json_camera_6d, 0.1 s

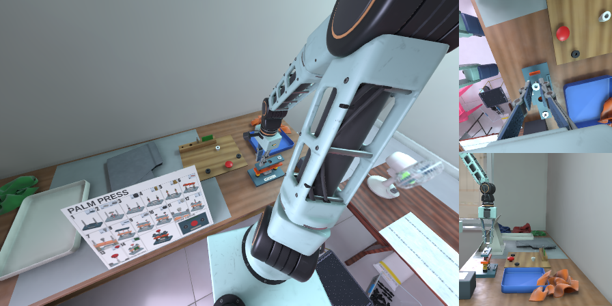R 144 33 708, 0 63 77, -40 -71 58, 19. Base. Camera 736, 0 -63 -78
{"arm": {"position": [0.144, 0.033, 0.708], "rotation": [-0.918, 0.306, -0.251, -0.396, -0.710, 0.583], "gripper": 0.019}, "base": [0.000, 0.000, 0.000]}

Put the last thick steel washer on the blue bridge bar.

{"arm": {"position": [0.145, 0.037, 0.713], "rotation": [-0.920, 0.304, -0.248, -0.393, -0.713, 0.581], "gripper": 0.000}, "base": [0.000, 0.000, 0.000]}
